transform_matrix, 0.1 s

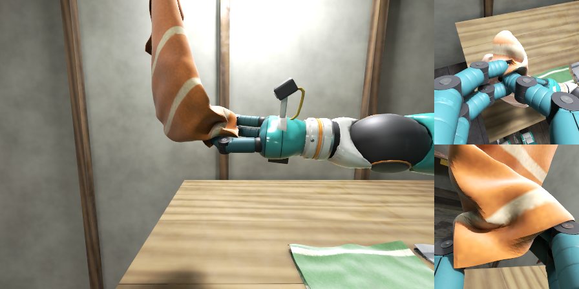R 467 10 1100, 36 93 4, 85 -34 41, 0, tips 0 -5 143, 12 6 145, -12 6 146. L 472 118 1413, 58 -33 -74, -36 -92 13, 0, tips 0 4 143, 12 -7 145, -12 0 143. Base. Head 0 6. Camera 200 0 1107, 99 0 -11, 0 -100 0
right matrix: -0.395 0.847 0.356 0.467 0.107 -0.342 0.934 0.010 0.912 0.407 0.044 1.100; gripper: 0.000; thumb: 0.000 -0.005 0.143; index: 0.012 0.006 0.145; middle: -0.012 0.006 0.146
left matrix: 0.729 -0.362 0.581 0.472 -0.194 -0.923 -0.332 0.118 0.656 0.129 -0.743 1.413; gripper: 0.000; thumb: 0.000 0.004 0.143; index: 0.012 -0.007 0.145; middle: -0.012 0.000 0.143
base: 0.000 0.000 0.000
head: -0.001 0.106

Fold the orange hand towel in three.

right matrix: -0.462 0.805 0.372 0.473 0.223 -0.300 0.927 0.006 0.858 0.512 -0.041 1.109; thumb: 0.000 0.003 0.139; index: 0.012 0.000 0.142; middle: -0.012 -0.002 0.142
left matrix: 0.704 -0.398 0.588 0.472 -0.214 -0.909 -0.359 0.129 0.677 0.127 -0.725 1.403; thumb: 0.000 -0.005 0.137; index: 0.012 0.004 0.140; middle: -0.012 0.004 0.141
head: -0.001 0.108
